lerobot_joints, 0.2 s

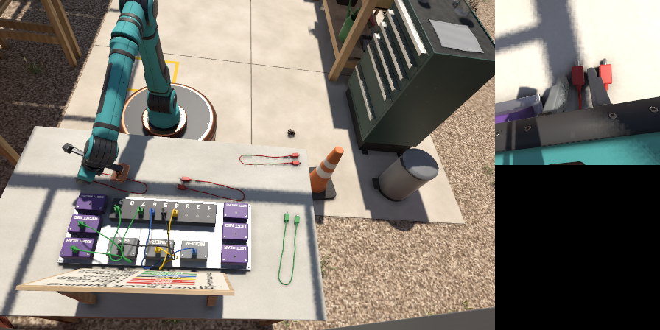R joints -3 5 108 -35 69 -80, 697 -80 865, 7 -53 -85, -99 -13 0, 29. Camera 1151 457 1889, -53 4 -85, -15 98 14
{"j1.pos": -3.5, "j2.pos": 5.0, "j3.pos": 107.9, "j4.pos": -34.9, "j5.pos": 68.6, "j6.pos": -80.4, "grip.pos": 27}

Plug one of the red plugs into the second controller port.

{"j1.pos": -3.5, "j2.pos": 5.1, "j3.pos": 108.5, "j4.pos": -35.0, "j5.pos": 68.0, "j6.pos": -80.0, "grip.pos": 27}
